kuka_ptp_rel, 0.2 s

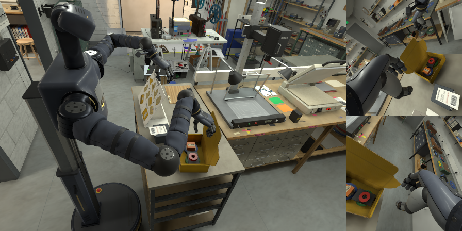R joints 79 35 -77 104 46 -92 79, 586 -132 1214, 0 0 -100, 97 -24 0, 40, tips 15 20 124, 21 75 125, 4 74 125, -13 75 121, -27 77 109. L joints 89 78 -75 131 88 -56 16, 445 210 1310, 13 -11 -99, -75 64 -17, 44, tips 15 -17 124, 21 -76 125, 4 -76 125, -13 -76 121, -28 -79 110. Torso joints 916. Base. Camera 261 -765 1860, 20 75 -63, 98 -20 8

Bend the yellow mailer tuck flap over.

R: PTP_REL {A1 0.21, A2 -1.38, A3 -0.01, A4 -2.05, A5 -0.07, A6 0.34, A7 -0.58}
R: GRIP(39.9)
R: SET_little({little_x 0.0, little_y -0.9, little_z 0.0})
L: PTP_REL {A1 -0.94, A2 -2.38, A3 -0.63, A4 -2.72, A5 -2.18, A6 -0.02, A7 2.67}
L: GRIP(43.3)
L: SET_thumb({thumb_x 0.1, thumb_y -0.9, thumb_z 0.5})
